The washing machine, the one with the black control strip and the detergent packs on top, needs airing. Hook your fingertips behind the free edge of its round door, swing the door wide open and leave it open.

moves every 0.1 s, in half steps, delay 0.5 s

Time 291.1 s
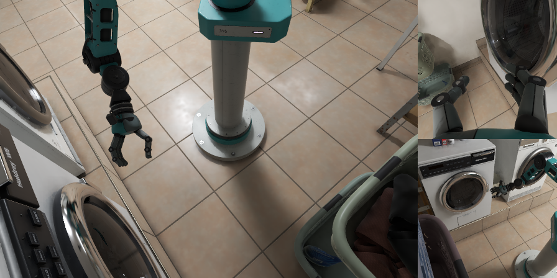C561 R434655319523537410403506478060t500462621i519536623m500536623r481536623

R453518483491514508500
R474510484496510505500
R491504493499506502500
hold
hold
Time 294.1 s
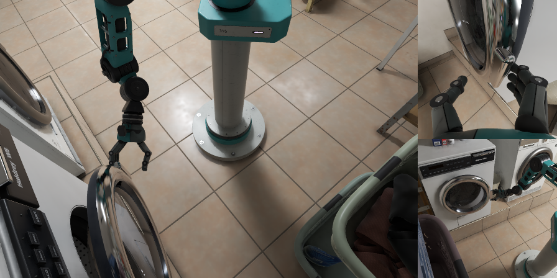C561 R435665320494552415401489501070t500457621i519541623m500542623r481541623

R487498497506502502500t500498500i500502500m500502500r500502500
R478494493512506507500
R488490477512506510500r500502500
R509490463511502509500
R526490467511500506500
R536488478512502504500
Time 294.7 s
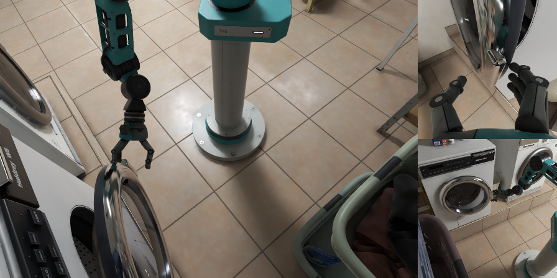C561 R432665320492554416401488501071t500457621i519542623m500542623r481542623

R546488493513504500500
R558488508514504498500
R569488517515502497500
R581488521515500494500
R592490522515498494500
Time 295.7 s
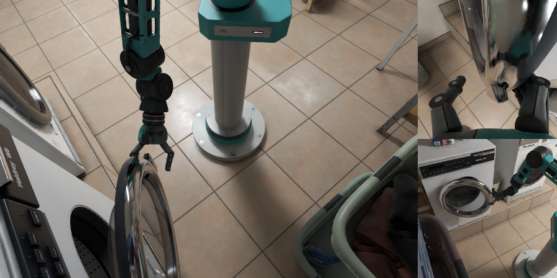C561 R459659318490573432401486500073t500456621i519544623m500544623r481544623

R602496494507492495500
R600498490504490495500
R601498483501488496500
R597498478500490497500
R597498472500490497500
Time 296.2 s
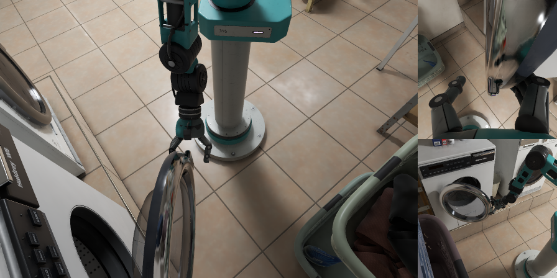C561 R484658321497578438401491494073t500456621i519544623m500544623r481544623

R595500468498488496500
R592500461498490496500
R591500457497490495500
R589502453495490496500i500498501
R585504448494492498500
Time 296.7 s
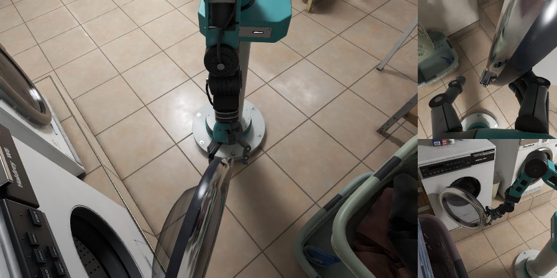C561 R513657315506579439402495483073t500456621i519545623m500544623r481544623

R582504443493492497500i500498500
R579504440491494495500i500499500
R574500433489494494500
R570496428489496494500
R562494429489498494500
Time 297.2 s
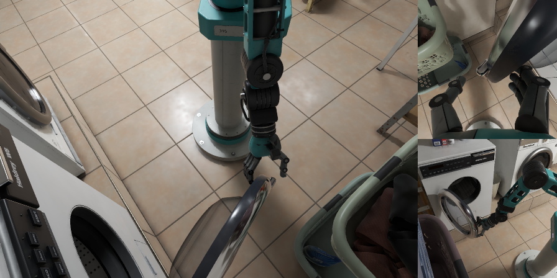C561 R535657304513576437403497476073t500456621i519544623m500544623r481544623

R554494433490498497500
R541496443491500498500
R533498452494502498500
R524500463500504497500
R518504471501504498500
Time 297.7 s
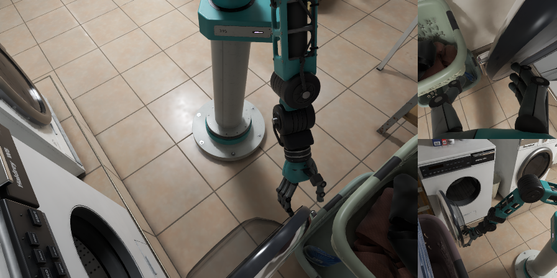C561 R555657285520570431404499472073t500456621i519544623m500544623r481544623

R515508481504506501500
R512510489507506501500
hold
hold
hold
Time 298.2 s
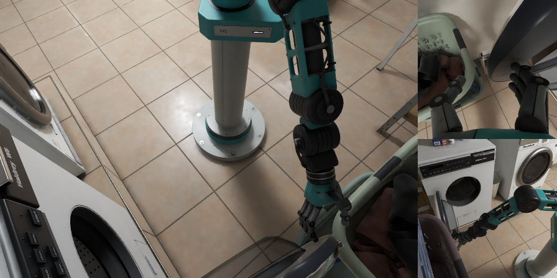C561 R563657273519567429404500474073t500456621i519544623m500544623r481544623

R491490521502500501500t500496500i500504500m500503500r500504500
R481478546503500502500t500492500i500507500m500507500r500507500
R473470563504500501500t500489500i500510500m500510500r500510500
R471470572506500502500t500489501i500510500m500510500r500510500
R470468576506500502500t500492500
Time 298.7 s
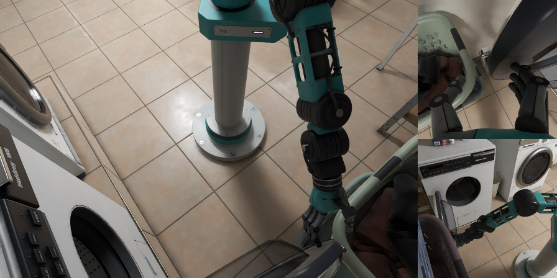C561 R565658272517570431403501476074t500456621i519544623m500544623r481544623

R473470576506500502500
R477476561504500501500
R483482543504500501500
R491492524
hold
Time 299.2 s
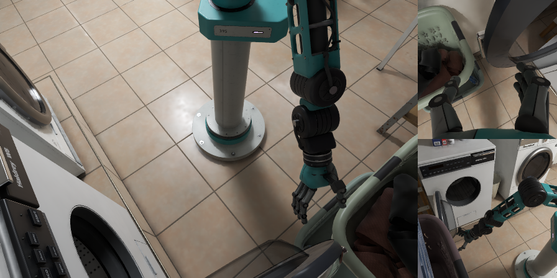C561 R558651289516573433403500476097t500444622i519555623m500555623r481555623

hold
hold
hold
hold
hold
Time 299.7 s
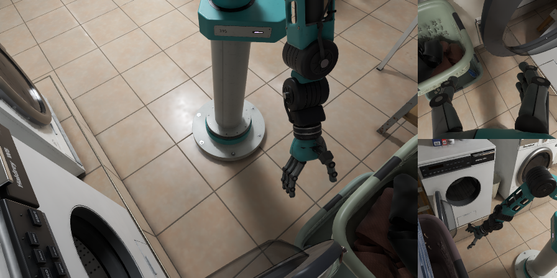C561 R554647299516574435403500476099t500442622i519557623m500556623r481557623

hold
hold
hold
hold
hold
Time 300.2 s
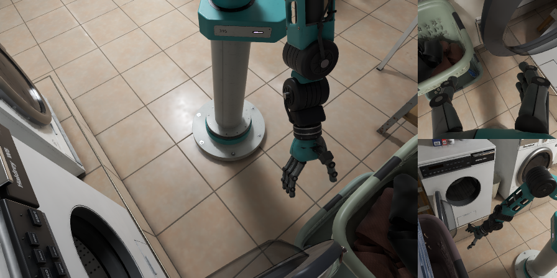C561 R554647299516575435403500476100t500442622i519557623m500556623r481557623

hold
hold
hold
hold
hold
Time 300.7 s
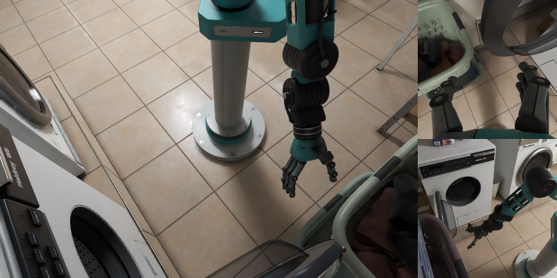C561 R554647299516575435403500476100t500442622i519557623m500556623r481557623

done
